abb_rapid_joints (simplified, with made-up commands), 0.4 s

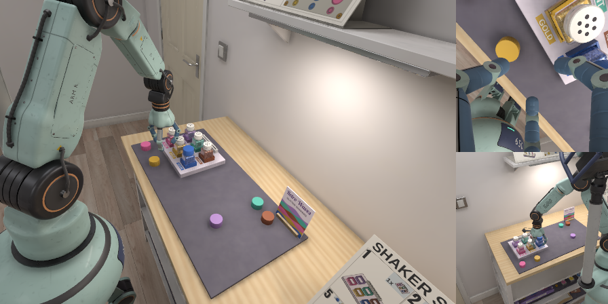R joints -38 23 114 -5 39 105, 348 274 123, 1 0 -100, 46 -89 1, 58, tips 0 -37 146, 32 18 147, -32 19 146. Torso joints 315. Base. Camera 89 -485 685, 49 64 -60, 84 -54 10
MoveAbsJ [-38.3,23.4,114.2,-5.4,38.7,104.8], v10, fine, tool0;
g_MoveTo 58.4;
Set_thumb [0.0,-37.4,146.5];
Set_index [32.4,18.3,146.6];
Set_middle [-31.9,18.8,146.3];
Set_torso [315.0];
Set_base [0.0,0.0,0.0];

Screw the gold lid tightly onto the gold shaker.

MoveAbsJ [-43.1,28.5,117.2,-5.9,31.1,86.2], v200, fine, tool0;
g_MoveTo 58.7;
Set_thumb [0.0,-37.7,146.2];
Set_index [33.0,18.6,146.8];
Set_middle [-31.9,19.2,146.1];
Set_base [0.0,0.1,0.0];
